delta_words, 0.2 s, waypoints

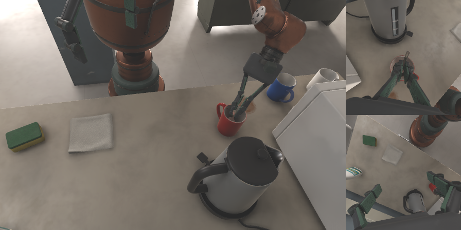R -114 276 384, 0 100 0, 54 0 84, 138. L 250 531 417, -33 85 -42, -79 0 61, 6. Camera 643, 6 81 59, 100 -8 0

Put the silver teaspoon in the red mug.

R right 0 L down 1 away 1 tipaway 0 close 5
